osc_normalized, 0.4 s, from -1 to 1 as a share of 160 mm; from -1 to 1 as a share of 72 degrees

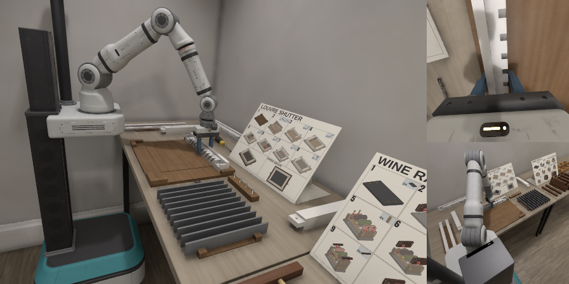R 501 -282 30, 0 2 -100, -100 -2 0, 46. Base. Camera 45 -1272 445, 43 85 -32, 90 -42 9

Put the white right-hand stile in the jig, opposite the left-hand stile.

[0.001, 0.000, 0.024, 0.000, 0.000, 0.000, -0.09, 0.000, 0.000, 0.000]
